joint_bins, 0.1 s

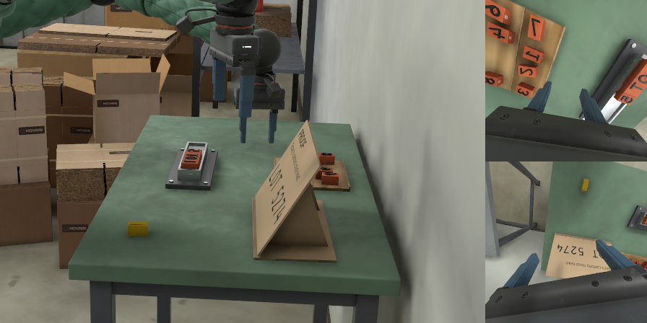R joints -18 124 28 117 -59 80 -142, 623 -401 279, 0 0 -100, 0 100 0, 110. L joints 107 20 -110 86 107 -77 136, 845 -27 87, -1 0 -100, -96 27 1, 55. Torso joints 614. Camera 98 -1664 625, 38 87 -32, 92 -39 4

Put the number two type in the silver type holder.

128 128 128 128 128 128 128 255 125 122 128 115 129 127 125 127 129
